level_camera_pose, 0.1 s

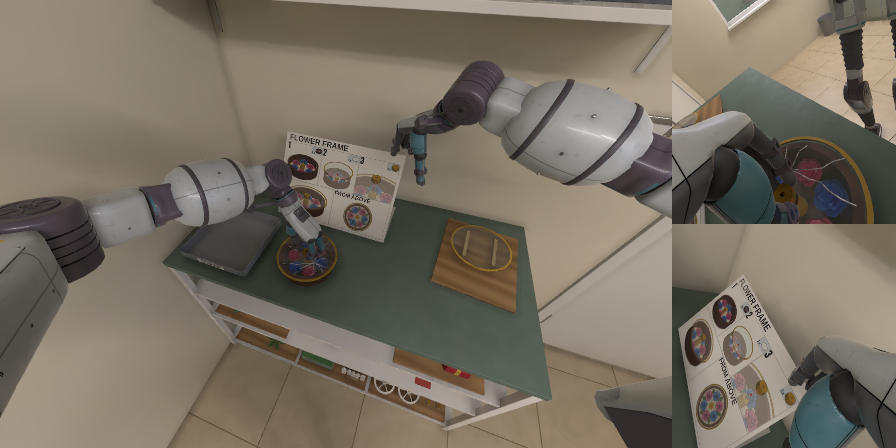R 191 420 606, 0 100 0, -35 0 94, 83, tips 21 -14 152, 22 125 154, 8 54 93. L -94 668 499, -3 100 0, -83 -3 55, 18, tips 22 -39 152, 34 -77 155, 9 -78 153. Base. Head -9 48. Camera 734, 0 74 67, 100 0 0
R548605402500600500465500594083t500500500i500500500m500500500 L476667375497600500417497555018t500500500i500500500m500500500 B500500500 E500500

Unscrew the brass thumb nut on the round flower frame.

Ri500504498 L477667375500600501401499514003t502483494i498509497m500507497
